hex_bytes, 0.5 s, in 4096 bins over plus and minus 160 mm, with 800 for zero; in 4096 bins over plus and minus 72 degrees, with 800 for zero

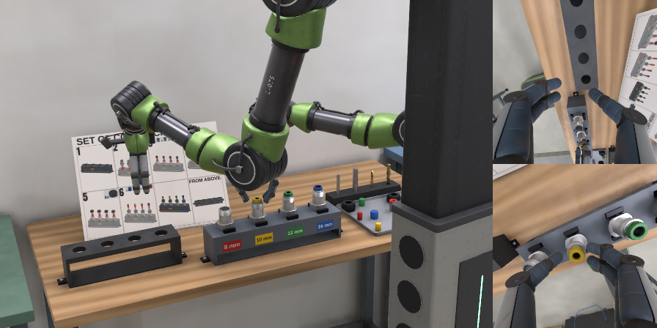R 1 716 1697, -1 100 1, 100 1 7, 35, tips 0 -27 145, 12 25 147, -12 25 147. L -278 633 1601, 1 100 0, -14 0 99, 41, tips 0 29 145, 12 -28 147, -12 -29 147. Base. Camera 1690, -1 35 94, 100 3 0

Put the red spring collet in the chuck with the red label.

909A536657FB7F27DAB978008008008008008008008008008047FF802800800800AC7800800800800800800800800800800800800
